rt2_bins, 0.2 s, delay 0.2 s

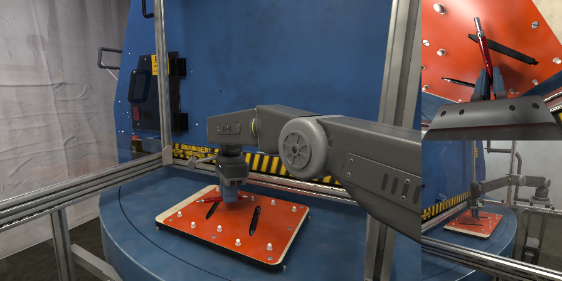R 515 -392 66, 5 0 -100, 75 -66 3, 10. Camera 215 145 345, 54 -82 -20, -84 -55 -2

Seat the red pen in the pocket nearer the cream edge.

0 131 129 128 129 125 100 236
